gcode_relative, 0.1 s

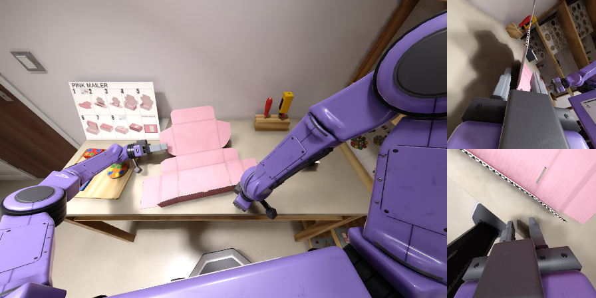R 329 -118 42, 15 9 -98, 70 -71 4, 32. L 628 176 88, 10 -99 -5, -69 -11 71, 42. Base. Camera 126 -13 619, 63 -11 -77, -17 -99 0

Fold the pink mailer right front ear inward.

T1 G91 G1 X0.7 Y-3.0 Z-1.0 A-0.9 B0.0 C4.1 S37.0
T2 G91 G1 X0.2 Y-5.1 Z-0.2 A-0.3 B0.0 C-0.1 S38.5
